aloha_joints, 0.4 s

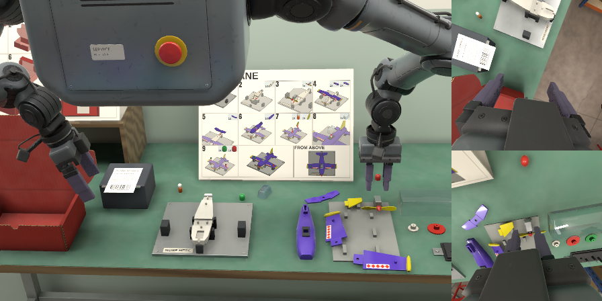R joints 35 58 -69 77 -59 -18 98, 383 -440 867, -4 0 -100, 0 -100 0, 31. L joints -28 50 -8 131 -70 -36 30, 207 224 982, 6 -34 -94, -99 -17 0, 94. Torso joints 627. Base. Camera -936 -234 1737, 86 11 -50, 9 -99 -5
[-0.481, 0.868, -0.136, 2.293, -1.226, -0.633, 0.528, 1.00, 0.617, 1.006, -1.205, 1.336, -1.024, -0.321, 1.719, 0.33, 0.627, 0.000, 0.000, 0.000]

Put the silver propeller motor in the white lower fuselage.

[-0.481, 0.867, -0.136, 2.293, -1.226, -0.633, 0.528, 1.00, 0.619, 1.001, -1.207, 1.311, -1.019, -0.315, 1.701, 0.33, 0.627, 0.000, 0.000, 0.000]
